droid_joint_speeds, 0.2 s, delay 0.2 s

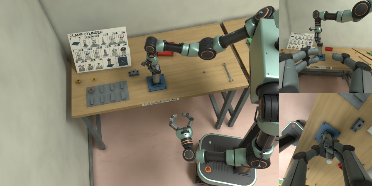R joints 43 -2 52 -2 -96 36, 630 -223 1043, -1 -1 -100, 82 -58 0, 3, tips 0 -12 145, 12 7 146, -12 9 147. L joints -11 11 84 114 -73 -20, 422 94 1080, 37 -92 11, -93 -37 0, 29, tips 0 24 129, 12 -23 131, -12 -23 131. Torso joints 943. Base. Camera 395 754 2317, 19 -52 -84, -97 -21 -9

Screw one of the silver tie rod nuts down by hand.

[0.00, 0.00, -0.01, 0.00, 0.00, 0.00, 0.90, 0.000, -0.009, 0.000, 0.000, 0.015, 0.003, 0.000, 0.010, 0.001, 0.00, 0.00, 0.00, 0.00, 0.00, 0.00, 0.77, 0.000, 0.000, 0.000, 0.000, 0.000, 0.000, 0.000, 0.000, 0.000, 0.000, 0.000, 0.000, 0.00]
